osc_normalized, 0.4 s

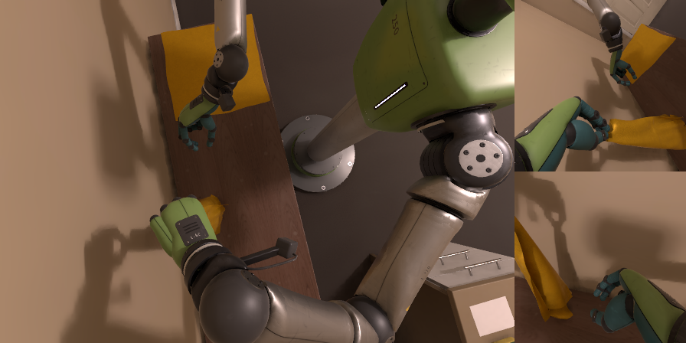R 554 64 256, 5 57 -82, 100 -2 5, 21, tips 15 29 124, 24 65 125, 6 65 125, -9 40 66, -21 39 59. L 573 251 437, 46 11 -88, -22 97 0, 0, tips 16 -41 125, 25 -49 125, 8 -50 126, -10 -43 56, -22 -42 51. Camera 427 224 885, -1 -10 -100, -99 17 -1

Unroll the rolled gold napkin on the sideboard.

[-0.118, 0.258, -0.338, 0.311, 0.063, 0.113, 0.35, 0.000, -0.016, 0.000, 0.000, 0.019, 0.000, 0.000, 0.014, 0.000, 0.000, 0.000, 0.000, 0.000, 0.000, 0.000, -0.053, -0.033, 0.160, 0.000, 0.011, 0.025, 1.00, 0.000, 0.000, 0.000, 0.000, 0.000, 0.000, 0.000, 0.000, 0.000, 0.000, 0.000, 0.000, 0.000, 0.000, 0.000]
